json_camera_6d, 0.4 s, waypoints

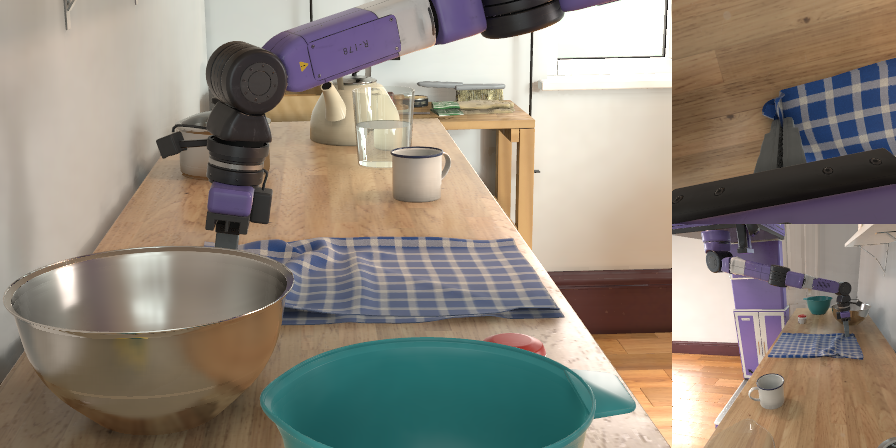R -135 88 1306, -14 96 24, -2 -25 97, 3. Camera 424, -2 -97 -25
{"arm": {"position": [-0.135, 0.088, 1.306], "rotation": [-0.991, -0.126, -0.054, -0.022, -0.249, 0.968], "gripper": 0.003}}

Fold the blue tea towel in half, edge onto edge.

{"arm": {"position": [-0.130, 0.057, 1.299], "rotation": [-0.991, -0.126, -0.053, -0.020, -0.249, 0.968], "gripper": 0.005}}
